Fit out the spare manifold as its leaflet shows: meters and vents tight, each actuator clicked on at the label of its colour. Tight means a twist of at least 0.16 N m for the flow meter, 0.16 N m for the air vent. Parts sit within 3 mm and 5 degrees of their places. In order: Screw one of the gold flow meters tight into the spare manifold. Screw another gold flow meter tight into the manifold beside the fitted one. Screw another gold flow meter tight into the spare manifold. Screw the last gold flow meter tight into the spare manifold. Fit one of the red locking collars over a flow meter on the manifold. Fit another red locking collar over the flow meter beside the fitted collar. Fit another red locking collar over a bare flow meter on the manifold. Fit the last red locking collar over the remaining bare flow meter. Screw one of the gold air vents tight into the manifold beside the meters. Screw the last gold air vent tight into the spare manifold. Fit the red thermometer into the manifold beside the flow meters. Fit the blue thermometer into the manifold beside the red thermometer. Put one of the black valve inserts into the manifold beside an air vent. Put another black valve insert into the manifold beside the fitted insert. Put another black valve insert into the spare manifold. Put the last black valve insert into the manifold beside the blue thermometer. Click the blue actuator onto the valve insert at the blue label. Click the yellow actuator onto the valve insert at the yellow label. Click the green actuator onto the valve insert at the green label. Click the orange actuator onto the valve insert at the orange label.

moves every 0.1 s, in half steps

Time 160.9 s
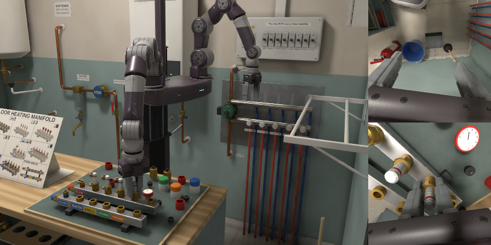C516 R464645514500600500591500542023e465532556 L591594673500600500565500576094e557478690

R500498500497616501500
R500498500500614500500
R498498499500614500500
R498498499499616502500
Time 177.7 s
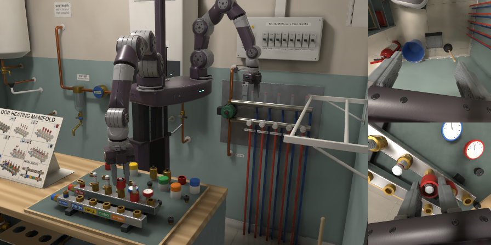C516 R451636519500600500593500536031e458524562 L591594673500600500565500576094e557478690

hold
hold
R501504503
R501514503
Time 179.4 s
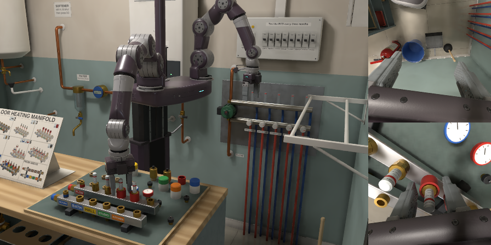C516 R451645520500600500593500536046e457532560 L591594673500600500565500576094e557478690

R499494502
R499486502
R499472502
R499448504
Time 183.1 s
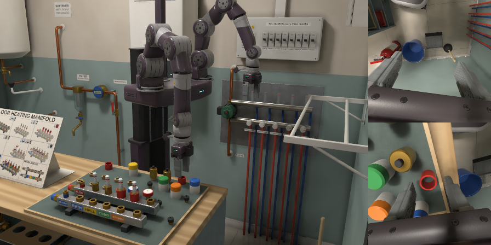C516 R504651571500600500550500586052e500524579 L591594673500600500565500576094e557478690

R496514499e505516487
R498530495
R497534497
R498526499500500500460
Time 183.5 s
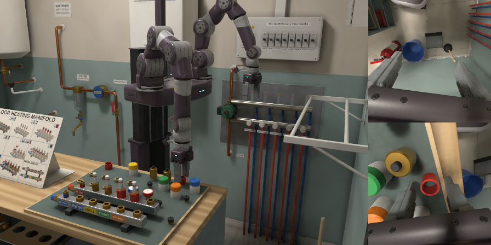C516 R504657570500600500550500586052e501529576 L591594673500600500565500576094e557478690

R497514501500500500460
R499504504500500500460
hold
R499498504
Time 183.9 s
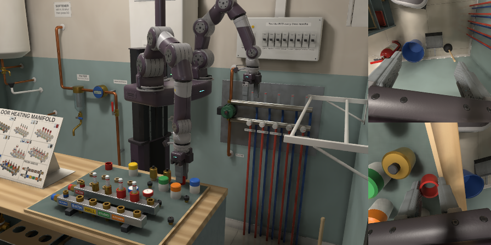C516 R504658570500600500550500586031e501531576 L591594674500600500565500576094e557478690

R499490502
R498476499e502476494 Le500502500
R493452495500502500500
R481434489500506500500
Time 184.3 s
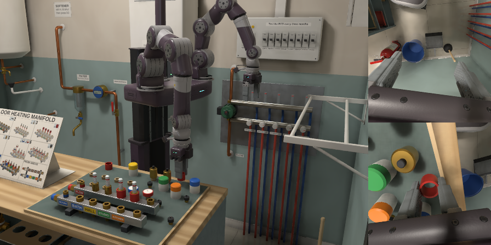C516 R503651569500600500551500586031e500526576 L591594673500600500565500576094e557478690

R456424475500512500500
R432422460500518500500
R417426448500524500500
R409436441502528501500
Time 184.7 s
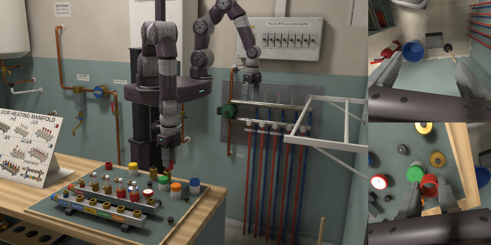C516 R490636561501600499563500578031e487511575 L591594674500600500565500576094e557478690

R405444435502530501500
R400450431501530503500
R396456429499532502500
R394462430499532502500
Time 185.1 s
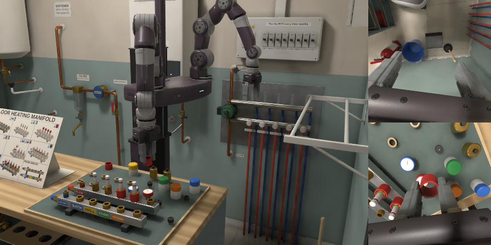C516 R469626546501600500578499562031e470505574 L591594673500600500565500576094e557478690

R394468430499532502500
R392474430499532504500
R395484431499532504500
R400494435499530502500
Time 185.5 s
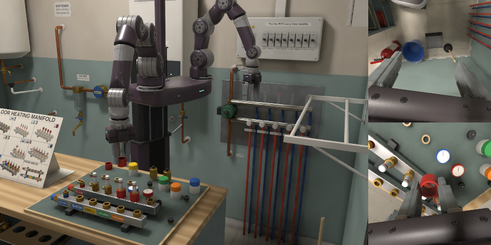C516 R448622532501600500590499543031e457506571 L591594673500600500565500576094e557478690

R423510450499522502500
R446526467499514502500
R472542483497508501500
R491552495497504501500
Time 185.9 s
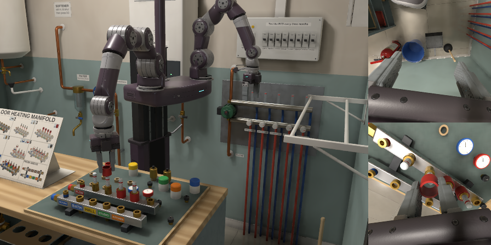C516 R438629526501600501594499535031e450515566 L591594673500600500565500576094e557478690

R500546500
R502536501
R500522500
R501512503
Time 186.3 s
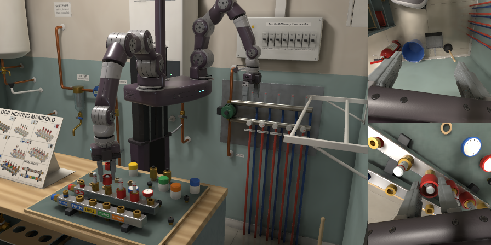C516 R438636525500600500594500535031e449521564 L591594673500600500565500576094e557478690

R501504503
hold
hold
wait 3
R500496504
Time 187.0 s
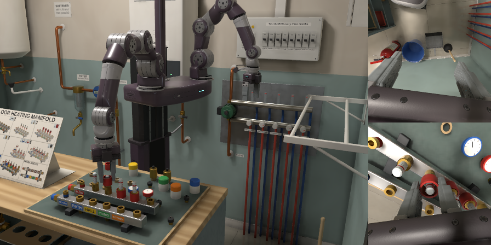C516 R438636525500600500594500535031e449522564 L591594673500600500565500576094e557478690

hold
hold
hold
R500506500
R500514500
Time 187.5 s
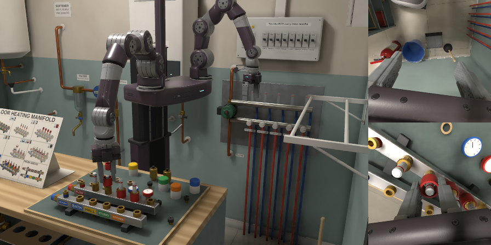C516 R438637525500600500594500535031e449522564 L591594673500600500565500576094e557478690

R499522502
R501528503
R501528503
R499524502
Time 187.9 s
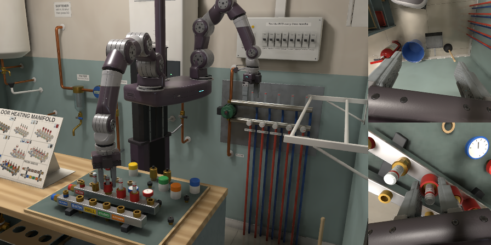C516 R439643525500600500594500535031e449527562 L591594673500600500565500576094e557478690

R499516502
R501508503
R501502503
hold
hold
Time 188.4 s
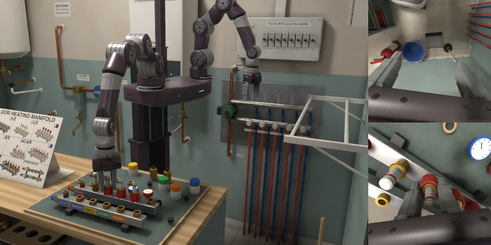C516 R439645525500600500594500535031e449529562 L591594673500600500565500576094e557478690

R499498502500500500515
hold
R501498503
hold
R501496503
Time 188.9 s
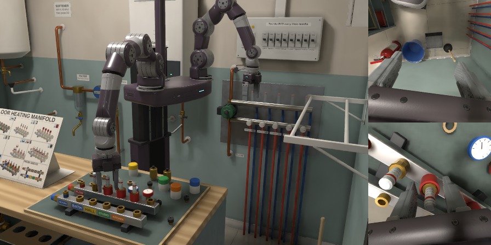C516 R439645525500600500594500535046e449529562 L591594673500600500565500576094e557478690

R499488502
R499474502
R500454504
R500436506
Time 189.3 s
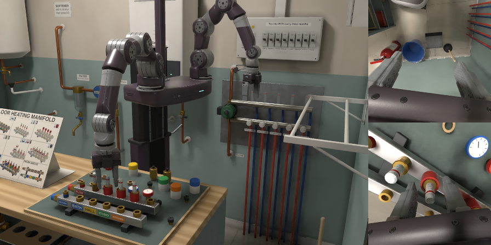C516 R438640525500600500594500535046e449525563 L591594673500600500565500576094e557478690

R498432512500502500500
R494438521500506500500
R490452545500512500500
R484466571500520500505
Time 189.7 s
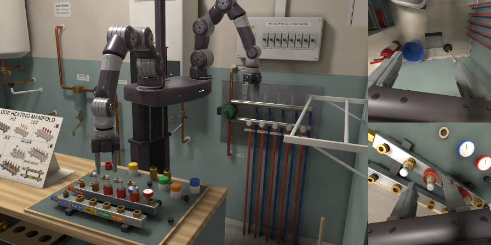C516 R437628529500600499595501531046e449514568 L591594673500600500565500576094e557478690

R478484599503528499500
R476498617503532499500
R472510626500534500500
R472518628500536500500
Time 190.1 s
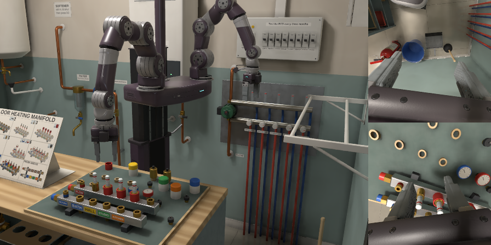C516 R432627551500600499600500509051e444506577 L591594673500600500565500576094e557478690

R472528626502536501500
R475532625502534501504
R477538624502534501500e453522551 Le500498500
R478540622502534501497
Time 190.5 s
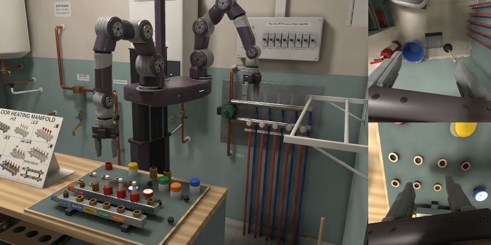C516 R427634577500600499599500484055e434508587 L591594673500600500565500576094e557478690

R479546618500532500500
R478550611500530500500
R480550595502526501500
R482544577502522501500
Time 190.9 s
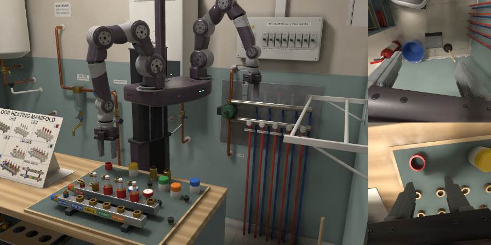C516 R423644599501600499593499464052e421517599 L591594674500600500565500576094e557478690

R490534550501514503500
R496526528501508503500
R498516512502504501500
R500510504
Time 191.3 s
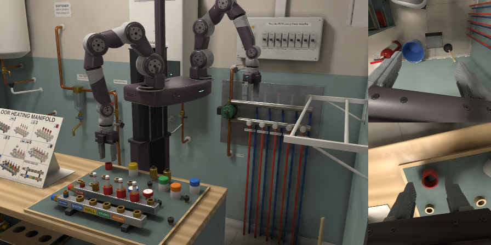C516 R421650607501600500590499457052e416523604 L591594674500600500565500576094e557478690

R499504502
hold
hold
hold
hold
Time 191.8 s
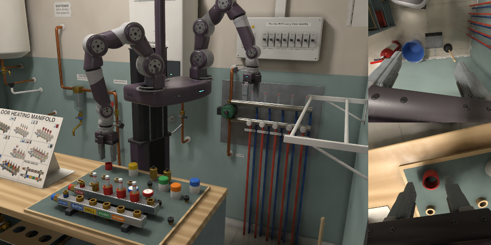C516 R421651607500600500590500457052e416524604 L591594674500600500565500576094e557478690

hold
R503500499
hold
R503500499
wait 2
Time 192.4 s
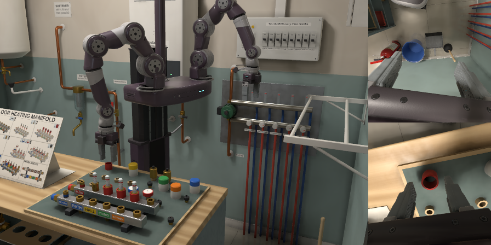C516 R421651606500600500590500457052e416524604 L591594674500600500565500576094e557478690

hold
R500514500
R500530500
R500534500
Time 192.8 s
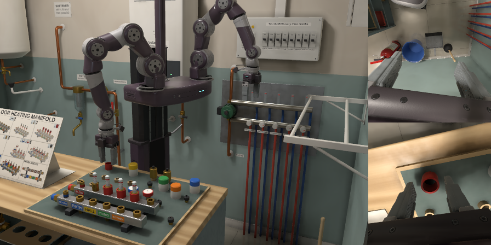C516 R421655606501600500590499457052e415527603 L591594674500600500565500576094e557478690

R500526500499502502460
R500514500499502502460
R500504500500500500460
R502498501500500500490
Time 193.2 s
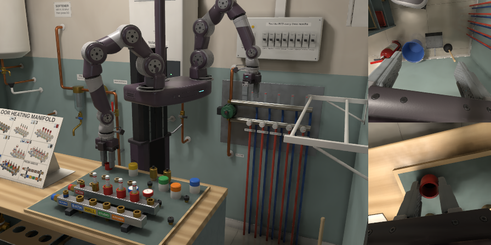C516 R421658606500600500590500456032e414531603 L591594674500600500565500576094e557478690

R502496501500500500490
R501486496500498500490
R502476488500496500500
R505460470500492500500
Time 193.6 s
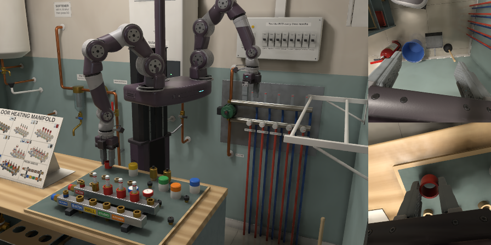C516 R421654604500600500591500458032e415529602 L591594674500600500565500576094e557478690

R504448448500484500500
R502440420500476500500
R502436398500470500500e546438438 Le500502500
R507434383499466497500e548440435 Le500502500
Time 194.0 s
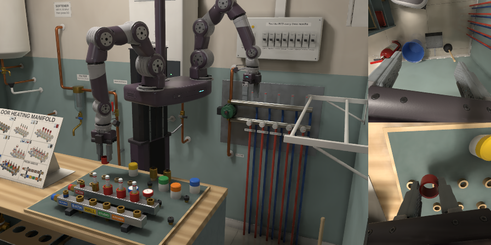C516 R422642587499600500597501475032e424517592 L591594674500600500565500576094e557478690

R511438378499464497500e557450451
R510446376498462499500e561464463
R511450372500460500500e554476465
R511454374500462500500e540486462
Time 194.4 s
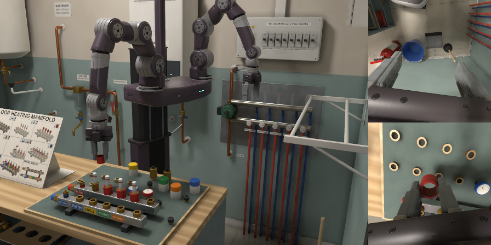C516 R424631561500600501600500502032e436508582 L591594674500600500565500576094e557478690

R509458373498462499500e534498461
R507466377498464499500e523510462
R507474385498466499500e517518459
R505490412498472499500
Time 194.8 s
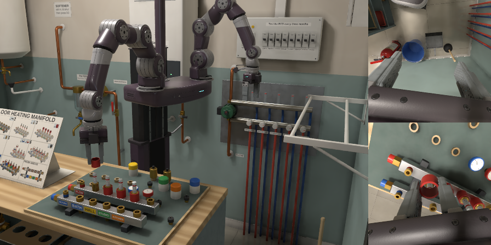C516 R425625537500600501596500527032e442510574 L591594673500600500565500576094e557478690

R505506442498480499500
R502528471
R500542489
R500544500
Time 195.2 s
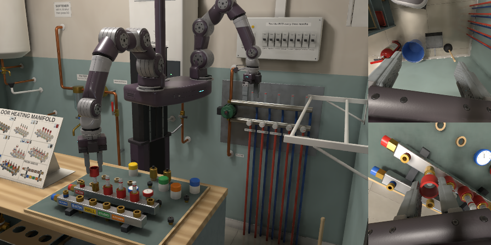C516 R426632531500600500595500532032e442517569 L591594673500600500565500576094e557478690

R499536502
R501524503
R501512503
R500504504
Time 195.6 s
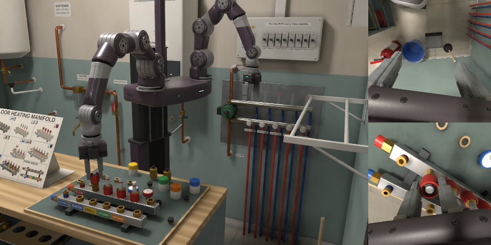C516 R426636531500600500595500532032e441521567 L591594673500600500565500576094e557478690

hold
hold
hold
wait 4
R500504504
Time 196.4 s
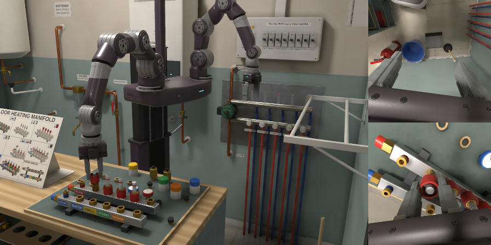C516 R426636531500600500595500532032e441521567 L591594673500600500565500576094e557478690

R500512504
R500522504
R501528503
R501528503
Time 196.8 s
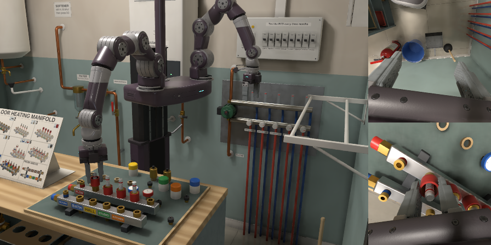C516 R426641531500600500595500532032e441525566 L591594673500600500565500576094e557478690

R501524503
R500516504
R500510504
hold
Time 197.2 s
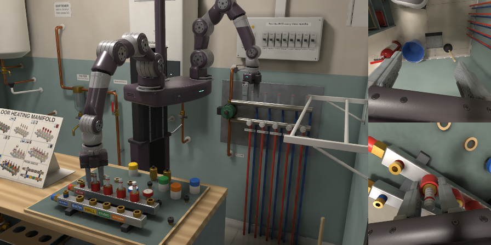C516 R426645531500600500595500532032e440528565 L591594673500600500565500576094e557478690

hold
hold
R501498503500500500514
hold
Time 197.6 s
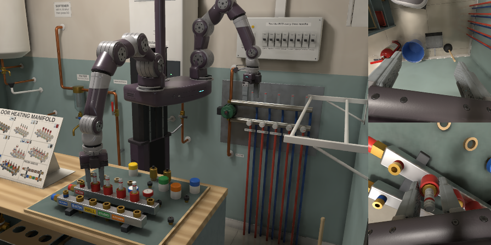C516 R426645531500600500595500532046e440529565 L591594673500600500565500576094e557478690

R499498502
hold
R499488502
R499474502
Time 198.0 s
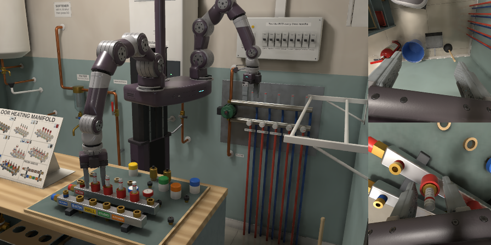C516 R426644531500600500595500532046e440528565 L591594673500600500565500576094e557478690

R501456503
R502444505
R500432504500500500505
R499420502
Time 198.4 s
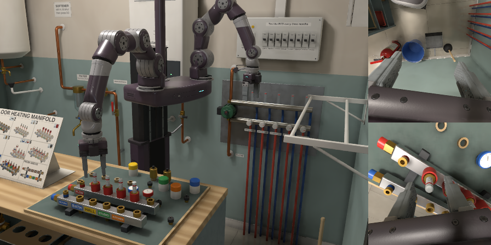C516 R426632531500600499595501532051e441519568 L591594673500600500565500576094e557478690

R500420500
R500432500
R499450502
R499468504
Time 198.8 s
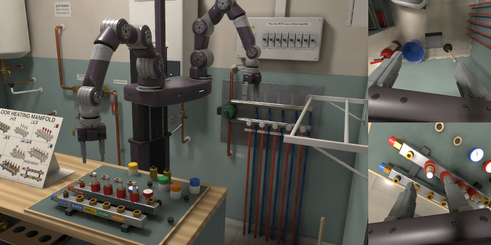C516 R426620531500600499595501532051e443509572 L591594673500600500565500576094e557478690

R499482502501500498504
hold
R499496502500500500497
hold
